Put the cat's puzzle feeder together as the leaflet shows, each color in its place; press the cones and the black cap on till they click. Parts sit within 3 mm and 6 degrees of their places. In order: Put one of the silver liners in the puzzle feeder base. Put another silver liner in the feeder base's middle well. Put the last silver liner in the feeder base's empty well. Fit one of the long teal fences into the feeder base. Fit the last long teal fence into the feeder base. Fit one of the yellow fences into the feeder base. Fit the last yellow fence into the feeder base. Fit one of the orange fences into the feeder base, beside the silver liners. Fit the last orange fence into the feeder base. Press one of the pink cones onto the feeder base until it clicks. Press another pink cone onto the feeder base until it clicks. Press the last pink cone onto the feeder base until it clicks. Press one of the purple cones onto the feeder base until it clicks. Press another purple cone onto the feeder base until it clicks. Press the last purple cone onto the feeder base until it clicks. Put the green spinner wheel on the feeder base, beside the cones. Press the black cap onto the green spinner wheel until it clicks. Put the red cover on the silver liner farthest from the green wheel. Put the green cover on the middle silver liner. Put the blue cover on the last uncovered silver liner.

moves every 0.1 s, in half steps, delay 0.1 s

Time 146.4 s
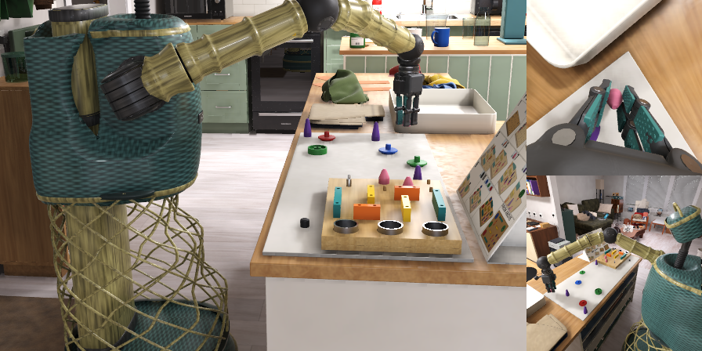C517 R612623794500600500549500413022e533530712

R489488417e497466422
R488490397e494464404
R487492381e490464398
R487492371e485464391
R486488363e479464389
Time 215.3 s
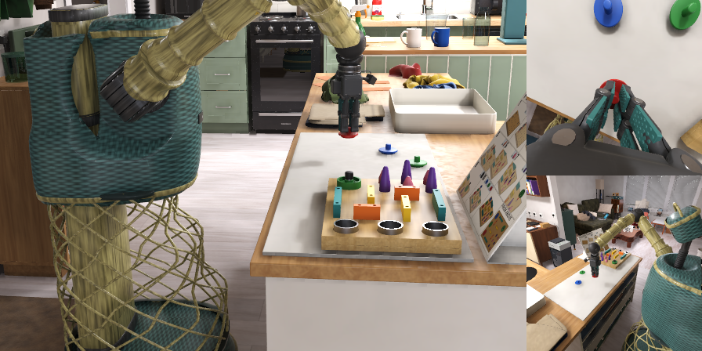C517 R558610721500600501513501401011e502507621

R526482365e440520409
R526482365e438522413
R522486365e437526419
R522486365e437526425
R520486365e439528431
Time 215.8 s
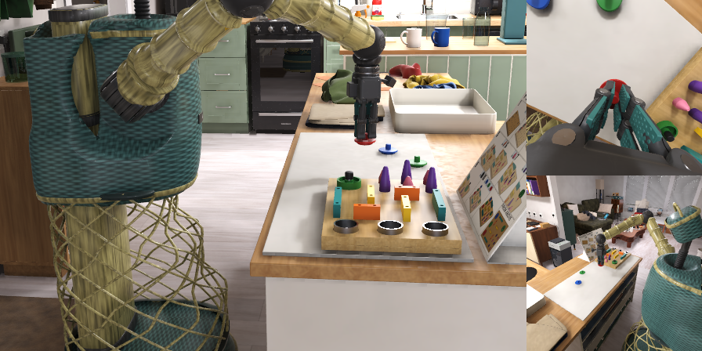C517 R564607688500600501513501401011e488512601

R522488367e443530438
R522488369e446528446
R523488371e450526454
R521486371e452528458
R520484369e454528462
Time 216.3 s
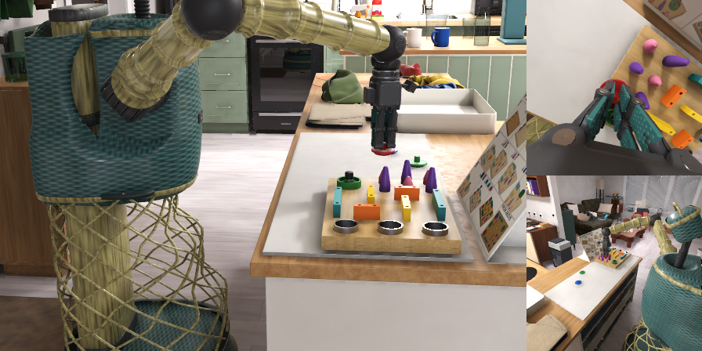C517 R570603648500600501513501401011e470523582

R516480363e455526464
R516480361e457524468
R518480363e469522477
R522484367e479520483
R522488367e487518487
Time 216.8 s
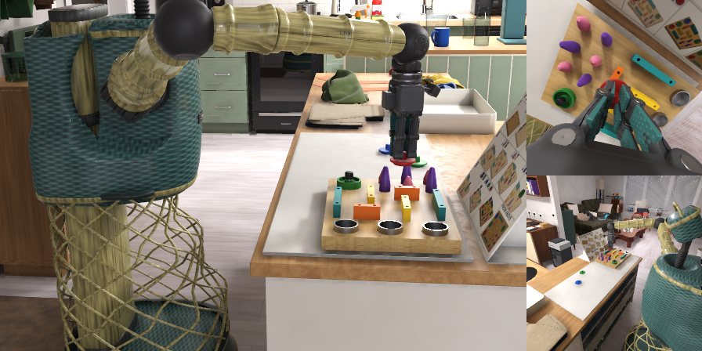C517 R574599614500600501513501401011e461529575

R520486369e490514490
R517484375e494510494
R514492395e502512496
R514508416
R512530440
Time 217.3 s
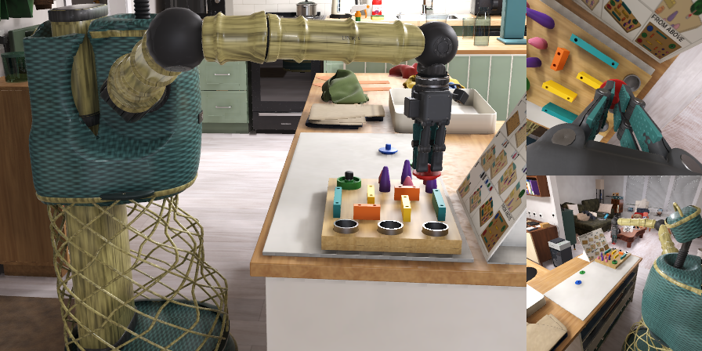C517 R579597578499600501513501401011e460534572

R510546460
R505560482
R502564496
R502554502e502522494
R502538504
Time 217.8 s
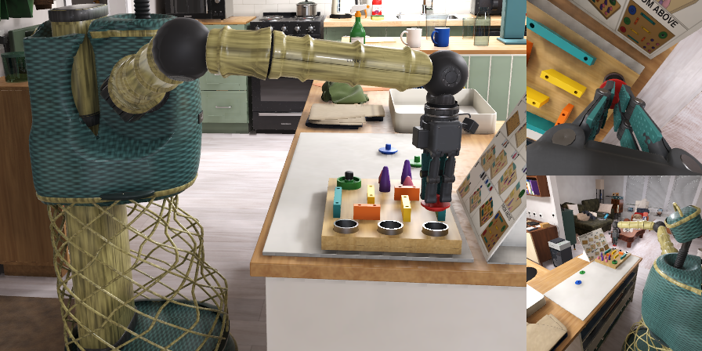C517 R581610570499600500513500401011e461538572

R502520504
R502506502
hold
R500498502
hold
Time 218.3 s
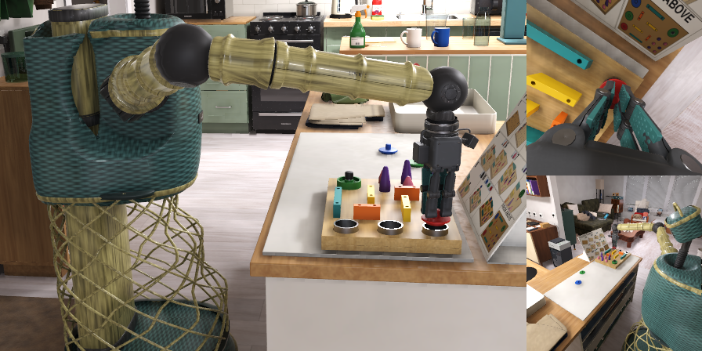C517 R581616570500600500513500401011e462540571

hold
hold
hold
R498498504
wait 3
R500500502
R500504502
R500510502
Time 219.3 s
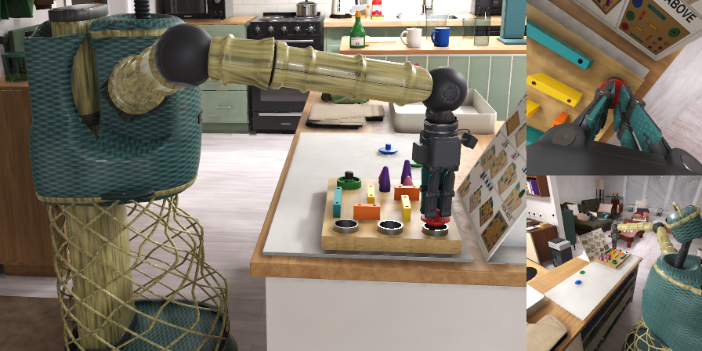C517 R581616571500600500513500401011e462540571

R500514500
R500514500
R500512502
R500506502
hold
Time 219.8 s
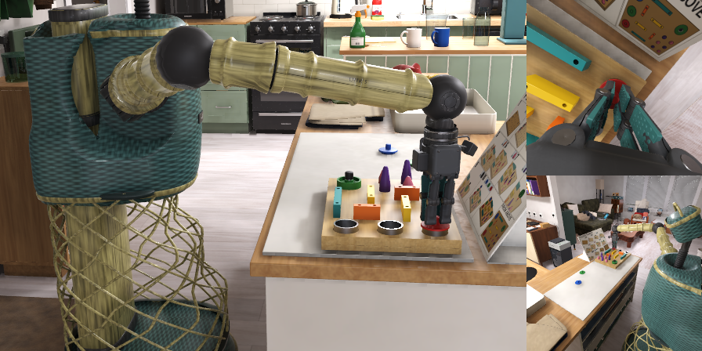C517 R581620571500600500513500401011e463541571

hold
R500502502500500500515
R500502502500500500514
hold
hold
R500494502
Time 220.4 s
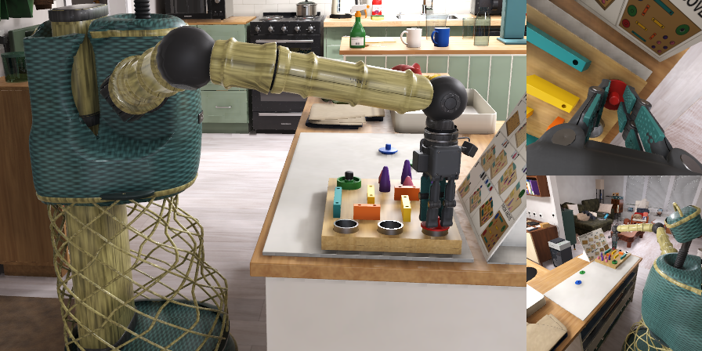C517 R581620571499600500513500401025e463541571

R500488502
R500472504
R500452508
R501440524e494484504
R504442546
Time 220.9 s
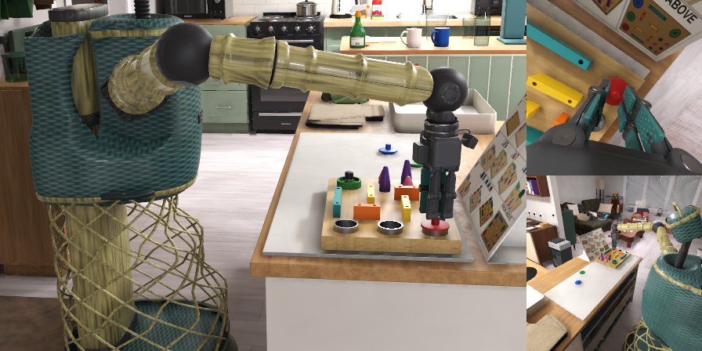C517 R581613572500600500513500401025e462538572

R509458568500500500505
R516474591
R519490611e529478521
R521496621e537480526
R523498629e545476532
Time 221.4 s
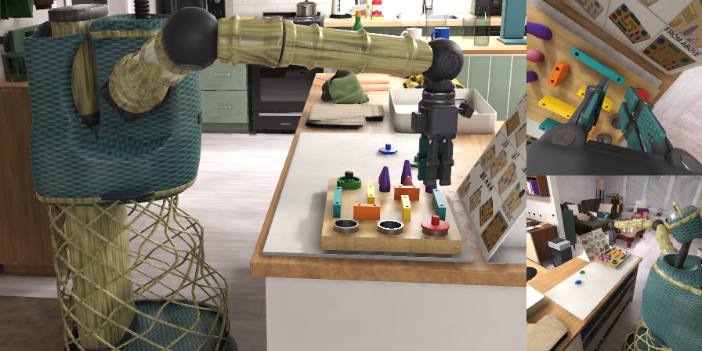C517 R585605595500600500513500401030e468531577

R522498635e548474538
R522498637e550474542
R520498637e554474546
R520498635e556474550
R522500635e560476555
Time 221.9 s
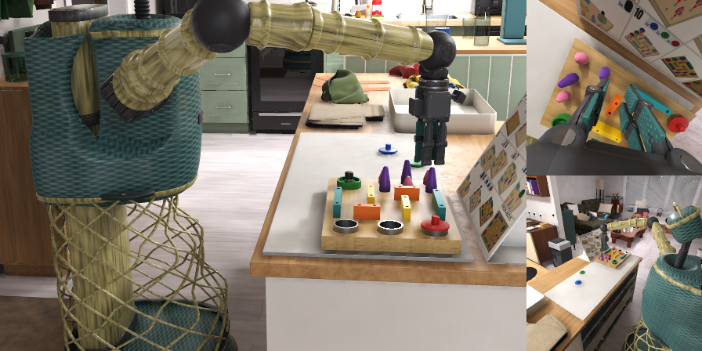C517 R591604632500600500513500401030e483524589

R522502637e562480559
R522502637e561480565
R520502637e561482571
R518502639e561484573
R518504637e561488577
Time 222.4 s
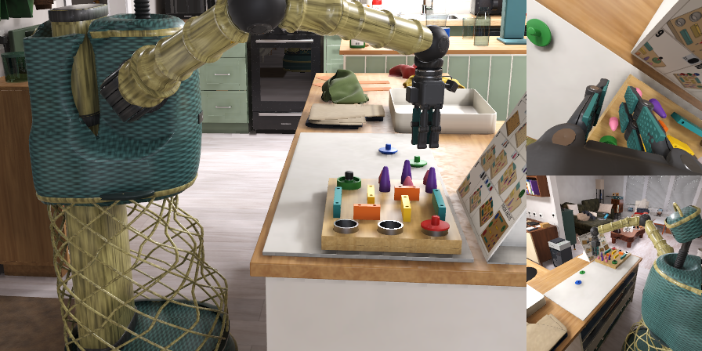C517 R597605669499600500513500401030e500518608

R520508635e561490583
R519518629e559500581
R519530617e557508576
R518540599e549514568
R511550579e540520554
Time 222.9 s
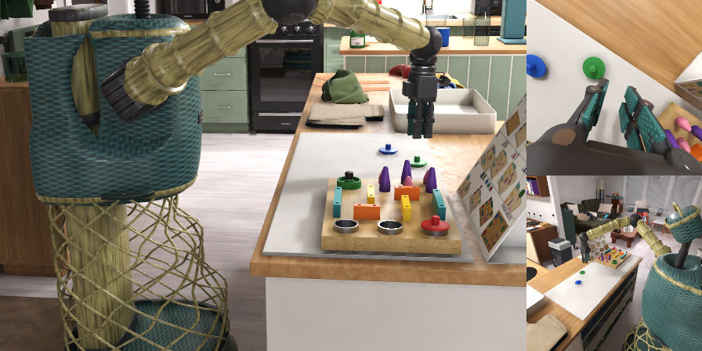C517 R602611704499600500513500401030e516518630

R506548552e531522535
R505544528e521520519
R503530512e512514508
R502516502e504508500
R500504498e500502498
